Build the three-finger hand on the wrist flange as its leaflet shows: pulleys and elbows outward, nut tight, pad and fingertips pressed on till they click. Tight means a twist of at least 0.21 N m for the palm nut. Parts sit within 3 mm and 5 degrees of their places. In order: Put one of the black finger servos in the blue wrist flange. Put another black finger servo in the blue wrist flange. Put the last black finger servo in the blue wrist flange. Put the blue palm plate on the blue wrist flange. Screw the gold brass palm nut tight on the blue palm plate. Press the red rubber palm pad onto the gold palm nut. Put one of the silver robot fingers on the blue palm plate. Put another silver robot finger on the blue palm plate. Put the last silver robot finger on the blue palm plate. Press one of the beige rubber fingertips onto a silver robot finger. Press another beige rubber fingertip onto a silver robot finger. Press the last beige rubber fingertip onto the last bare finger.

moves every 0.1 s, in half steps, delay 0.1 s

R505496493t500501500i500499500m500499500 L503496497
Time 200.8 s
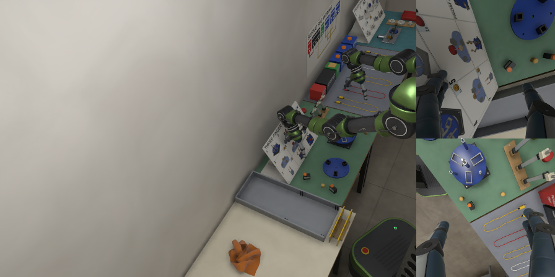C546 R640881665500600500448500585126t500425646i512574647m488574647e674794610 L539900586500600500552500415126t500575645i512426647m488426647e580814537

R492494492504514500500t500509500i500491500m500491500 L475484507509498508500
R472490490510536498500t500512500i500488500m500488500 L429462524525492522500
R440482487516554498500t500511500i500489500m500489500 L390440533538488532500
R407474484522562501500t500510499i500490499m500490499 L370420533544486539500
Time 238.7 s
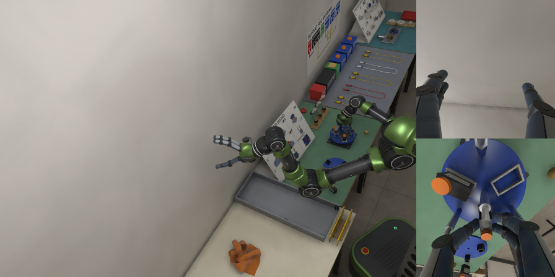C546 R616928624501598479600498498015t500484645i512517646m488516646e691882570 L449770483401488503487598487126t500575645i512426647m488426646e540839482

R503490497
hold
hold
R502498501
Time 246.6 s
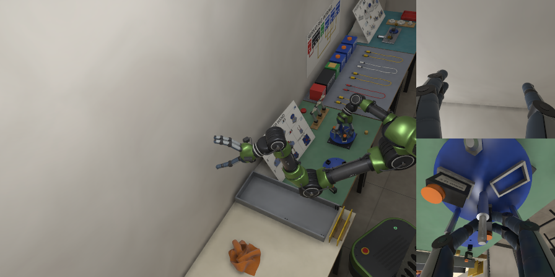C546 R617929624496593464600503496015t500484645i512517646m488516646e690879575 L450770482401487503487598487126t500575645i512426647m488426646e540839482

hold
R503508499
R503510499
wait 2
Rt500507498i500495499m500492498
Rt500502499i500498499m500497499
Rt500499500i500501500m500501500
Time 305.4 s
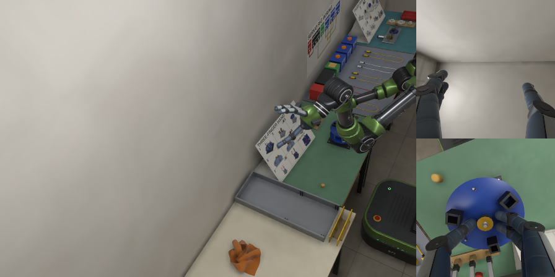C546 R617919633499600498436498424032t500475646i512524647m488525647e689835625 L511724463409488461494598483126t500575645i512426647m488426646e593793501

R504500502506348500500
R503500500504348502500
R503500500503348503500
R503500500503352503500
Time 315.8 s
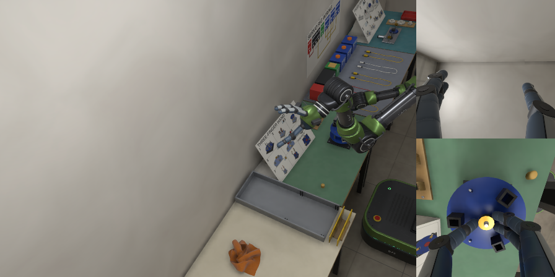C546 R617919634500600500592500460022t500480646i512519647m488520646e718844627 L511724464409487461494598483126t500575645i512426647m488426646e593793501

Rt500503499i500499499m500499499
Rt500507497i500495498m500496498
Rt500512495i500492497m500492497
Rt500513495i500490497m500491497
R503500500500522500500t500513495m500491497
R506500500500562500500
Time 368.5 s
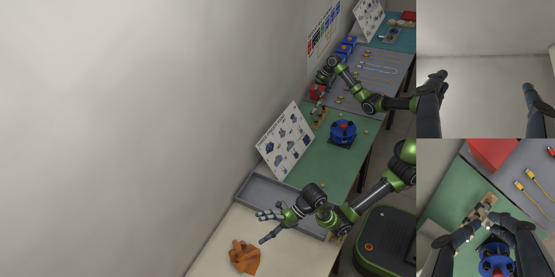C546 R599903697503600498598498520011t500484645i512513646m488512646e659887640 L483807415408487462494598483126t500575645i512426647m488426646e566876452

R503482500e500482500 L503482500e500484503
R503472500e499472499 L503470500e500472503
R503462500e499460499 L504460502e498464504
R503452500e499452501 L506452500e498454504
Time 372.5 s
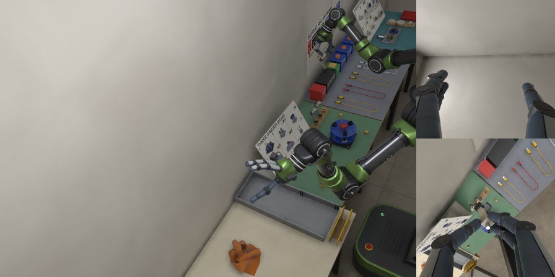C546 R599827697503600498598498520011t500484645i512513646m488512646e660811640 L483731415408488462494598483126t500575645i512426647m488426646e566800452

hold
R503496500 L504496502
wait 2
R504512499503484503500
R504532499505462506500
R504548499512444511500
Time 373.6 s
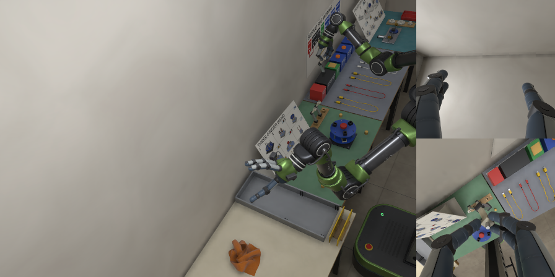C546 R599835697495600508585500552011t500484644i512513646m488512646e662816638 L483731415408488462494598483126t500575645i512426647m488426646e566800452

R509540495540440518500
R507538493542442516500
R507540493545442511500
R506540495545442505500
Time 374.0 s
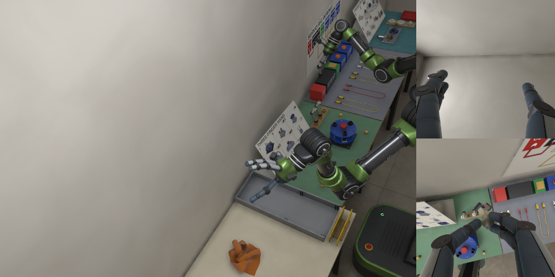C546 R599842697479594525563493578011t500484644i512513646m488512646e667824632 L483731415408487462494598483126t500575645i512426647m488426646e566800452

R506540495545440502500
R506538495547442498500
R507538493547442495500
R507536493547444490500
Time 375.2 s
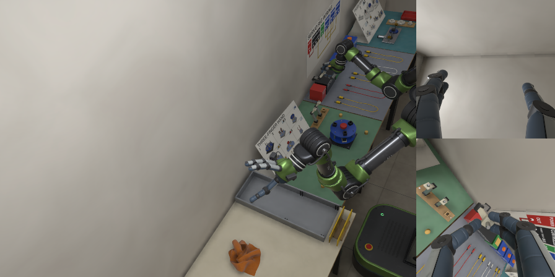C546 R601861694454573551467433567011t500484644i512513646m488512646e673838615 L483731415408488462494598483126t500575645i512426647m488426646e566800452

R514530482527446459500
R514528479523446457500
R515526478519444456500
R517526474516444455500
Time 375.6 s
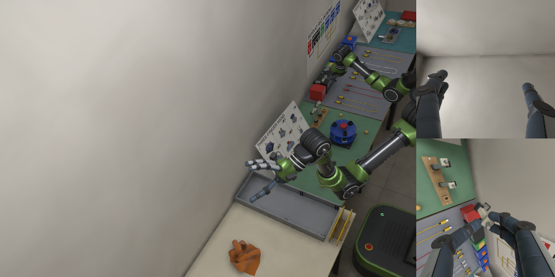C546 R602866691455575549435435540011t500484644i512513646m488512646e673839611 L483731415408488462494598483126t500575645i512426647m488426646e566800452

R521524470515442454500
R524522464511442455500
R526520460508442455500
R528518456505440458500
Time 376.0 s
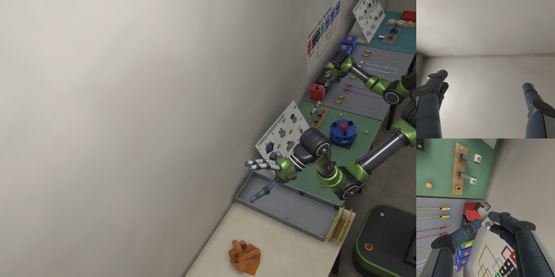C546 R605871686461582541412453509011t500484644i512513646m488512646e672841608 L483731415408488462494598483126t500575645i512426647m488426646e566800452

R531518451502440458500
R534516445496440457500
R535512441494440457500
R541510435488440460500
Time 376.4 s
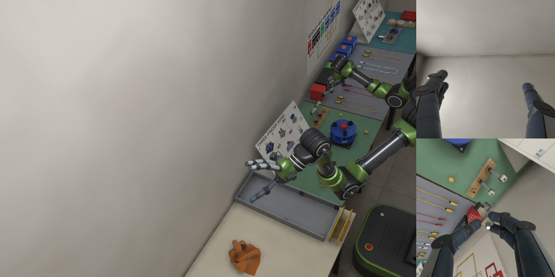C546 R610874678469590530406476477011t500484644i512513646m488512646e674843603 L483731415408488462494598483126t500575645i512426647m488426646e566800452

R543508428486438461500
R549506420483438464500
R554504411485436468500
R561504401484434471500
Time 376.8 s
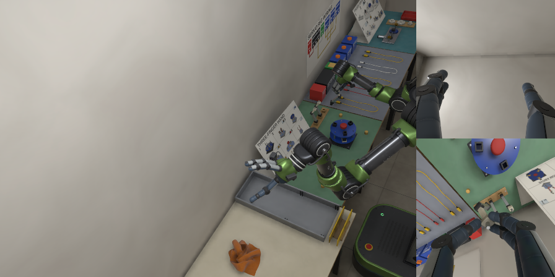C546 R616876666483597515416494446011t500484644i512513646m488512646e677845598 L483731415408488462494598483126t500575645i512426647m488426646e566800452

R565502396484432474500
R560502400488432478500 L506496500
R552506412491432484500
R538512438493442490500
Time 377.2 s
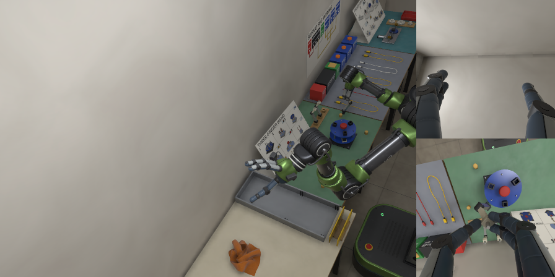C546 R626876649495600503442499419011t500484644i512513646m488512646e687850589 L483731415408487462494598483126t500575645i512426647m488426646e566800452

R524516464496456496500i500491497m500492497
R512516486497474500500
R504516496
R503512500
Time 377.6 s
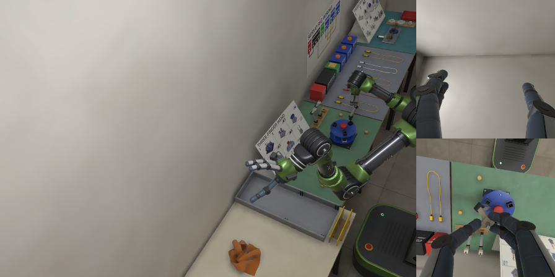C546 R631879641499600499467499406011t500484644i512513646m488512646e696851583 L483731415408487462494598483126t500575645i512426647m488426646e566800452

R503508500
R503504500500500500500
hold
hold
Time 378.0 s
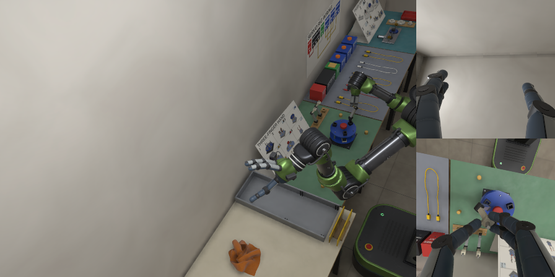C546 R631880641499600499469499405011t500484644i512513646m488512646e697851582 L483731415408488462494598483126t500575645i512426647m488426646e566800452

hold
hold
R504500502499500499500
R504502502497500497500
hold
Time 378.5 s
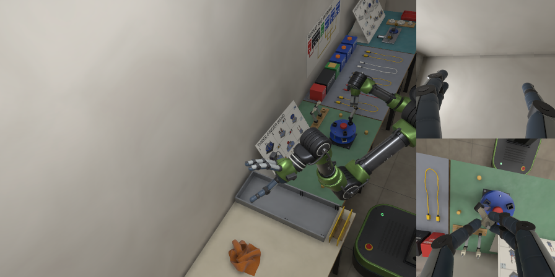C546 R631881641499600499469498405011t500484644i512513646m488512646e696851582 L483731415408487462494598483126t500575645i512426647m488426646e566800452

R501502501496498498500
hold
hold
R503500500500500500500
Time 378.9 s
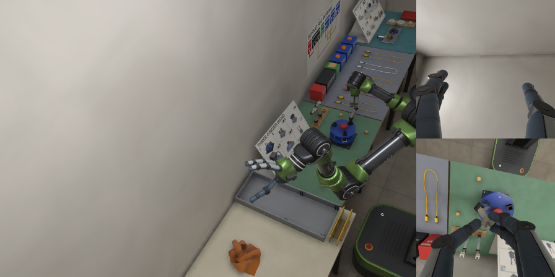C546 R631881641500600497469497405011t500484644i512513646m488512646e695851583 L483731415408488462494598483126t500575645i512426647m488426646e566800452

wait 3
R503502500
R503506500
R503510500
R503512500
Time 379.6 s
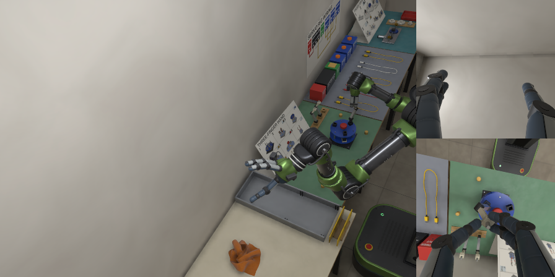C546 R631882641501600497469497405011t500484644i512513646m488512646e696851583 L483731415408488462494598483126t500575645i512426647m488426646e566800452

R503510500
hold
R503502500
hold
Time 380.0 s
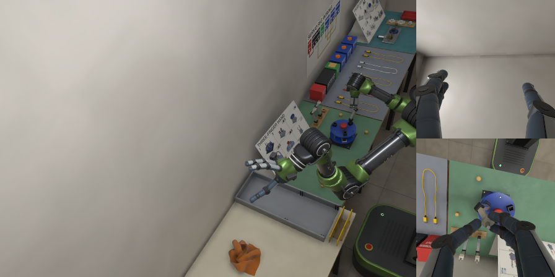C546 R631884641501600497469497405011t500484644i512513646m488512646e696851582 L483731415408488462494598483126t500575645i512426647m488426646e566800452

hold
R503510500
R503520500
R503524500
R503520500
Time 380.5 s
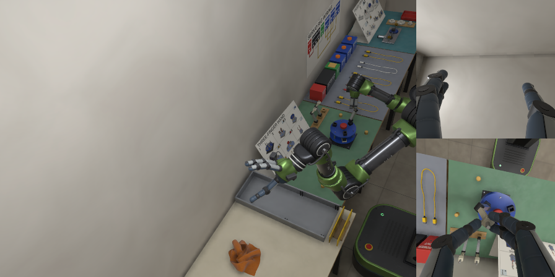C546 R631886641501600497469497405011t500484644i512513646m488512646e696851582 L483731415408488462494598483126t500575645i512426647m488426646e566800452

R504512502
hold
hold
R503502500t500509497i500490496
hold
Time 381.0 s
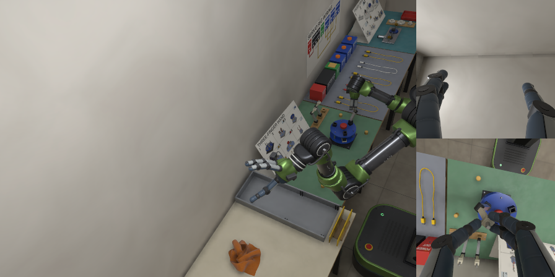C546 R631887641501600497469497405011t500484644i512513646m488512646e697851582 L483731415408488462494598483126t500575645i512426647m488426646e566800452

hold
Rt500505499i500495499m500496499
Rt500501500i500500501m500500501
Rt500499500i500502500m500502500
Rt500497500i500503500m500503500
Rt500496499i500504499m500504499
Rt500492500i500509500m500509500
hold
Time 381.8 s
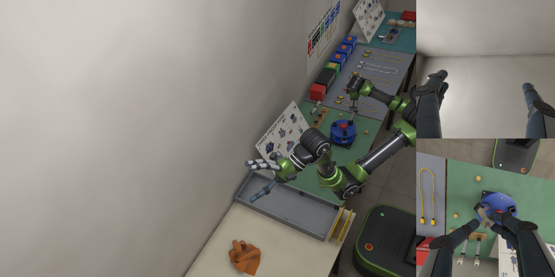C546 R631888641501600497469497405019t500480644i512517646m488516646e697851582 L483731415408488462494598483126t500575645i512426647m488426646e566800452

Rt500496501
Rm500503500
hold
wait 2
R501462501500498500500
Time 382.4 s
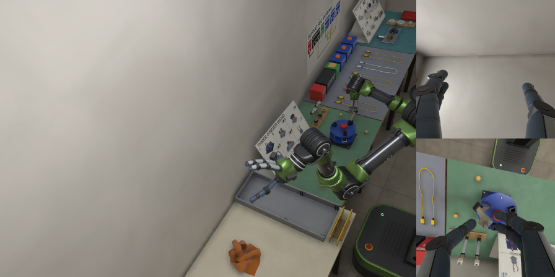C546 R631888641501600497469497405031t500475645i512524647m488524646e697851582 L483731415408487462494598483126t500575645i512426647m488426646e566800452

R495430507500492500500
R470424535500480500500
R442448567500470500500
R419484592499468499500
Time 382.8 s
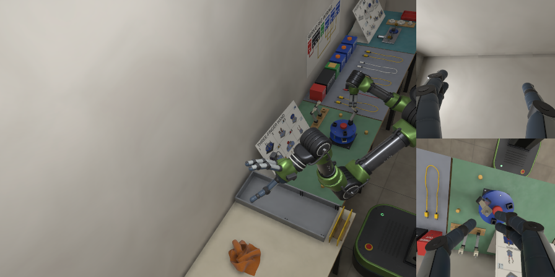C546 R628879643501600497475497403031t500475645i512524647m488524646e694851584 L483731415408487462494598483126t500575645i512426647m488426646e566800452

R409510605500470500500
R406528607500474500500
R406536607501476501500
R407542606501476501500
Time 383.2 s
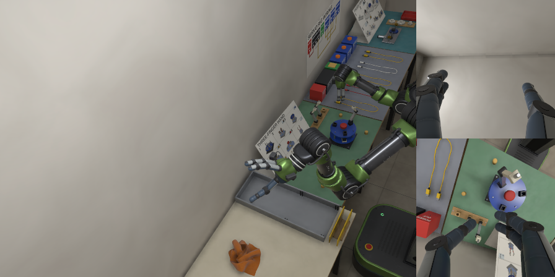C546 R613880660503600496492497400031t500475645i512524647m488524646e680847595 L483731415408488462494598483126t500575645i512426647m488426646e566800452

R409548605501476501500
R413556601501474501500
R418566594501472501500
R440574571501472501500
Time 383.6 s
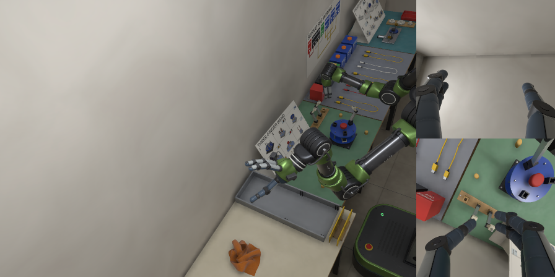C546 R597888677504600496506496400031t500475645i512524647m488524646e666838607 L483731415408487462494598483126t500575645i512426647m488426646e566800452

R464576544503476503500
R485562519503484503500
R497542506
R501520501
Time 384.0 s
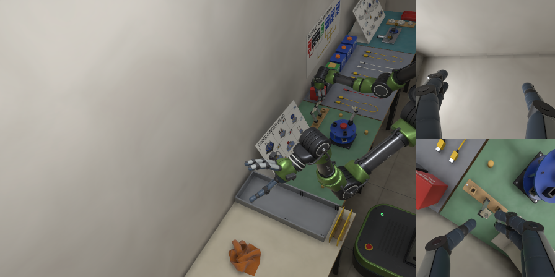C546 R590900685504600497519497402031t500475645i512524647m488524646e659831615 L483731415408488462494598483126t500575645i512426647m488426646e566800452

hold
hold
hold
hold
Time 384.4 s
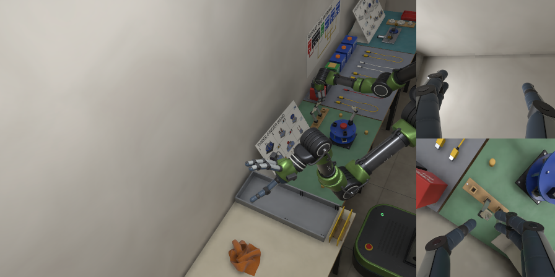C546 R590901685503600498519497402031t500475645i512524647m488524646e658830615 L483731415408487462494598483126t500575645i512426647m488426646e566800452

hold
R506518500
R506536500499498501500
R504540502
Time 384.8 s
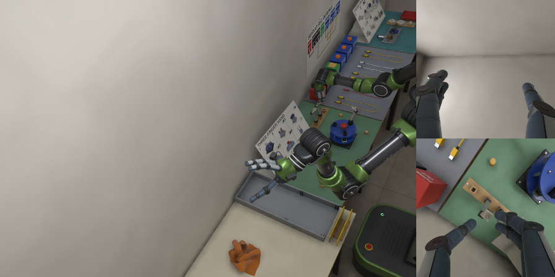C546 R590903685503600498519497402031t500475645i512524647m488524646e658830615 L483731415408488462494598483126t500575645i512426647m488426646e566800452

R504534502
R503522500
R503514500
R503508500
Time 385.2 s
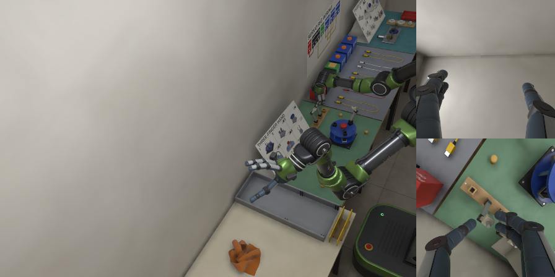C546 R590909685503600497520497402031t500475645i512524647m488524646e657829616 L483731415408488462494598483126t500575645i512426647m488426646e566800452

hold
hold
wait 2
R503500500t500505500i500495500m500495500
hold
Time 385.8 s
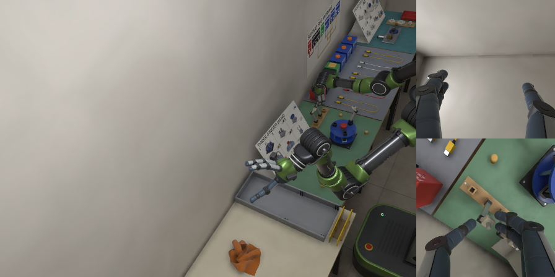C546 R590910685503600497520497402031t500475645i512524647m488524646e657829617 L483731415408487462494598483126t500575645i512426647m488426646e566800452

Rt500505500i500495500
Rt500505500i500495500m500495500
Rt500505500i500495500m500495500
Rt500505500i500495500
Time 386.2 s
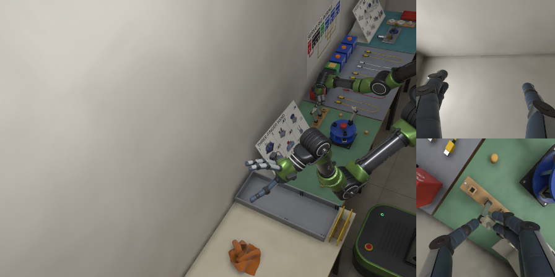C546 R590910685503600497520497402020t500481645i512518647m488519646e657828617 L483731415408488462494598483126t500575645i512426647m488426646e566800452

Rt500505500i500494500m500495500
Rt500500499i500499500m500495500
Rt500503498i500497498m500498499
Rt500508497i500494497m500496498
Rt500512496i500492497m500494497
Rt500509497i500494498m500495498
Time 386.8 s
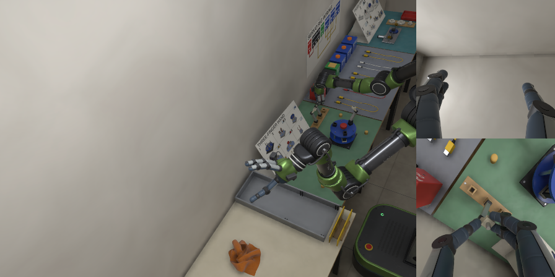C546 R590910685503600497520497402012t500485645i512515647m488514646e657828617 L483731415408488462494598483126t500575645i512426647m488426646e566800452

Ri500493498
Rt500507498
R504494499
R504482499
R503470500
R503464500
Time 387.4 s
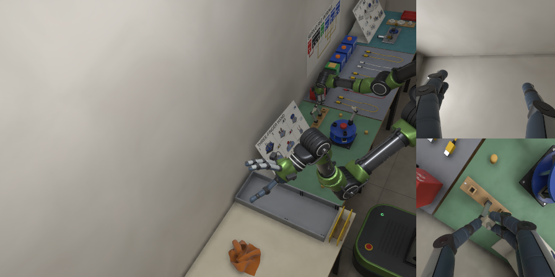C546 R591909685503600497520497402012t500485645i512515647m488514646e657829616 L483731415408488462494598483126t500575645i512426647m488426646e566800452

R503468500
R504478499t500508496i500492497m500493497
R504484499t500510496i500491497
Rt500511496i500490497m500492497
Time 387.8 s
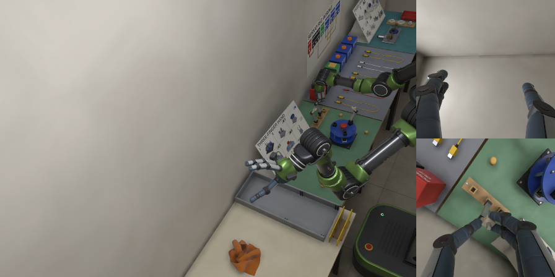C546 R590904685503600498520497402012t500486645i512515647m488514646e658830615 L483731415408487462494598483126t500575645i512426647m488426646e566800452

Rt500510496i500490496
hold
hold
R503494500503524500500
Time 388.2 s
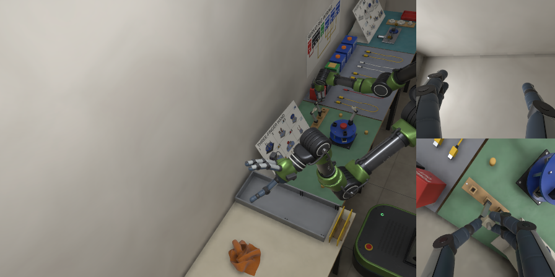C546 R591903685503600497520497402011t500486645i512515647m488514646e659830615 L483731415408488462494598483126t500575645i512426647m488426646e566800452

R503488500504548502500
R504484499506566503500
R507484499506572503500
R507484499507574505500
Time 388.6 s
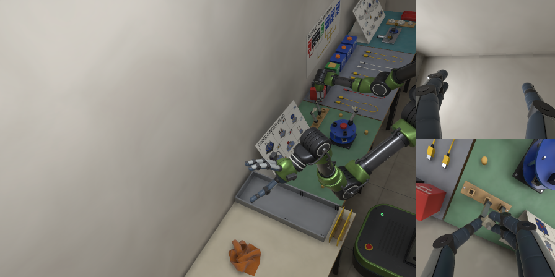C546 R591902685501600499495499400011t500486645i512515647m488514646e657829615 L483731415408487462494598483126t500575645i512426647m488426646e566800452

R507484496508574506500
R510486496507574507500
R510486496505574509500
R513486496505574509500
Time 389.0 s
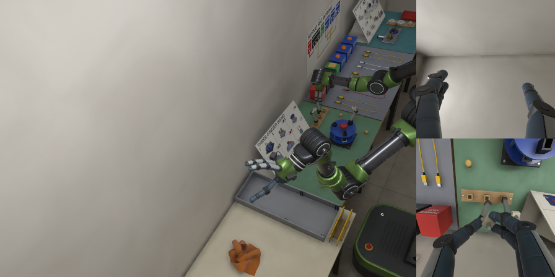C546 R591900684498600503454502411011t500486645i512515647m488514646e653826616 L483731415408488462494598483126t500575645i512426647m488426646e566800452

R513486494504574510500
R513484494504574510500
R516484494501574510500
R517482492501574510500
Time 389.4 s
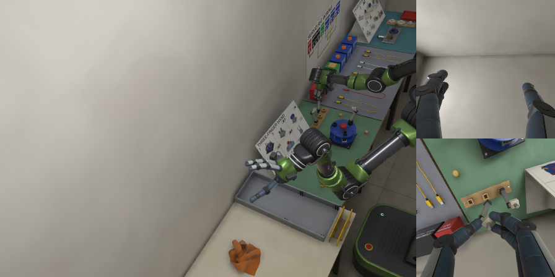C546 R593898683494600507422500438011t500486645i512515647m488514646e651823618 L483731415408487462494598483126t500575645i512426647m488426646e566800452

R517482492499574511500
R519484488501572513500
R519484488503570519500
R521486484507566526500
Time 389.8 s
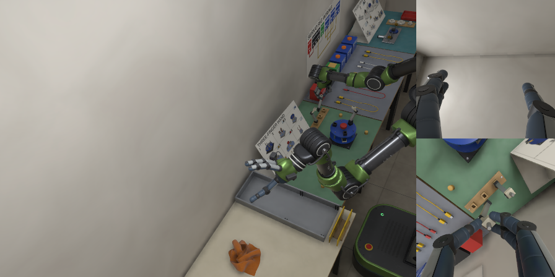C546 R595895682491599511403494476011t500486645i512515647m488514646e650822619 L483731415408488462494598483126t500575645i512426647m488426646e566800452

R522486485511564533500
R523486484512562537500
R525486483511560539500
R525484480507560540500
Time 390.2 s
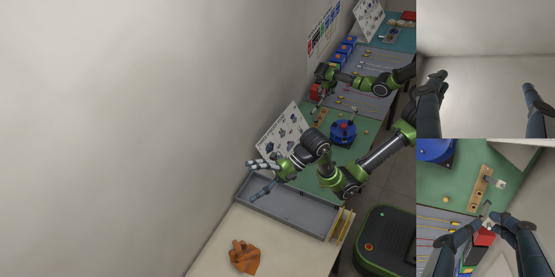C546 R597893680479595523404476511011t500486645i512515647m488514646e658830615 L483731415408487462494598483126t500575645i512426647m488426646e566800452

R524484478502560541500
R525482477497562541500
R527482476494562541500
R528480474490562539500
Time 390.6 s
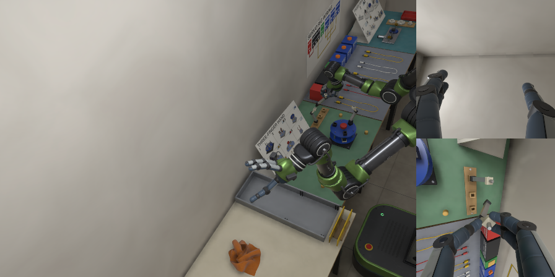C546 R601890677468588534421455542011t500486645i512515647m488514646e669839609 L483731415408488462494598483126t500575645i512426647m488426646e566800452

R531480472485562538500
R533478468481562536500
R534478463477562534500
R535476458473562533500
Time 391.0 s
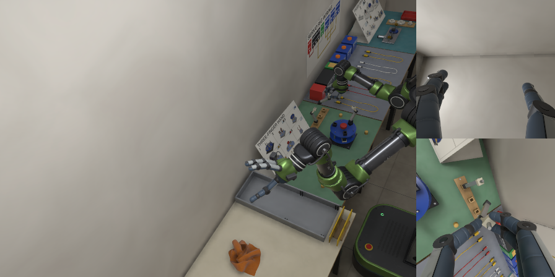C546 R605887672463584540452446569011t500486645i512515647m488514646e678844603 L483731415408487462494598483126t500575645i512426647m488426646e566800452

R536474454472560531500
R535474446468560527500
R537472442464560522500
R536470435459560518500
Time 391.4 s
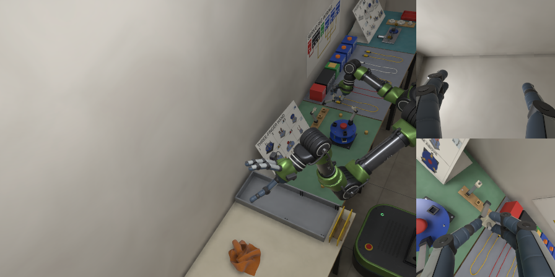C546 R611883664463584539488454588011t500486645i512515647m488514646e686848597 L483731415408487462494598483126t500575645i512426647m488426646e566800452

R535468428458560514500
R532468419459560508500
R528468409457560501500
R522470402455558492500
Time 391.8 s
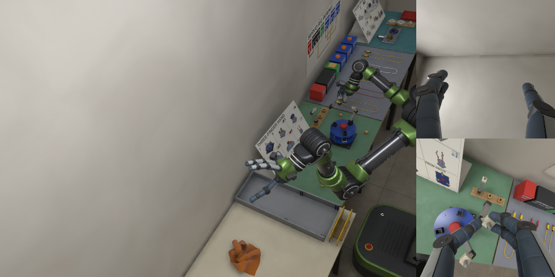C546 R616878652469590531523475594011t500486645i512515647m488514646e692850591 L483731415408487462494598483126t500575645i512426647m488426646e566800452

R514474396454556485500
R504480388456556478500
R497490384460556474500
R490506390467552473500
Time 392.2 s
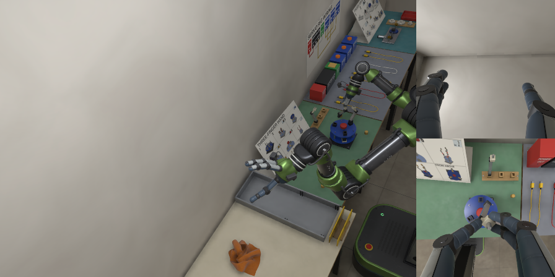C546 R618874634485598515552495585011t500486645i512515647m488514646e695851587 L483731415408488462494598483126t500575645i512426647m488426646e566800452

R485520406474548475500
R488530436484536482500
R495534464491526490500
R501528486
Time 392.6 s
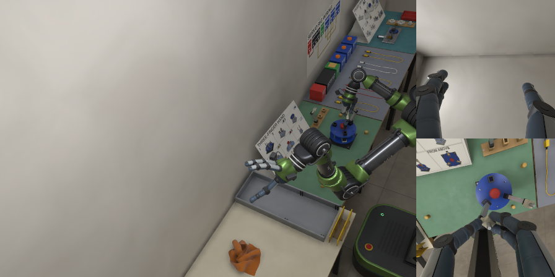C546 R615877619501600504571497570011t500486645i512515647m488514646e695851584 L483731415408488462494598483126t500575645i512426647m488426646e566800452

R503520497499506499500
R503512500
hold
R503502500
